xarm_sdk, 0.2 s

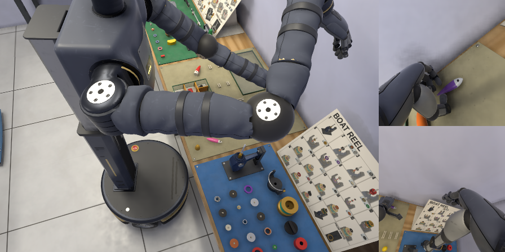R 593 -9 1282, 0 0 -100, 100 0 0, 96, tips 15 -12 123, 21 106 124, 4 106 125, -13 107 122, -28 104 102. L 701 163 769, 3 1 -100, -97 -24 -3, 11, tips 17 -29 106, 18 -65 107, 6 -43 74, -10 -40 66, -22 -39 59. Base. Camera 229 -564 1764, 2 53 -85, 100 0 3
right.set_servo_cartesian([592.5, -9.3, 1282.5, -180.0, 0.0, 90.0])
right.set_gripper_position(850)
right.move_thumb(15.0, -12.0, 123.1)
right.move_index(21.1, 105.6, 124.2)
right.move_middle(4.0, 106.2, 125.3)
right.move_ring(-12.5, 106.7, 121.6)
right.move_little(-28.1, 104.4, 102.2)
left.set_servo_cartesian([701.5, 163.3, 769.2, -178.3, -0.1, -75.9])
left.set_gripper_position(95)
left.move_thumb(17.5, -28.5, 105.6)
left.move_index(17.8, -65.3, 107.0)
left.move_middle(6.4, -43.3, 73.6)
left.move_ring(-9.5, -40.2, 65.5)
left.move_little(-21.6, -39.2, 59.1)
base.move(0.0, 0.0, 0.0)

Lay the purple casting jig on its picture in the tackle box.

right.set_servo_cartesian([592.5, -9.0, 1282.4, -180.0, 0.0, 90.0])
right.move_thumb(14.9, -11.9, 123.1)
left.set_servo_cartesian([700.7, 163.6, 762.0, -178.1, -0.3, -75.8])
left.set_gripper_position(6)
left.move_thumb(18.5, -38.5, 102.6)
left.move_index(19.8, -56.3, 103.0)
left.move_middle(6.4, -43.3, 70.6)
left.move_ring(-9.5, -40.2, 62.5)
left.move_little(-20.6, -39.2, 57.1)
base.move(0.0, 0.1, 0.0)
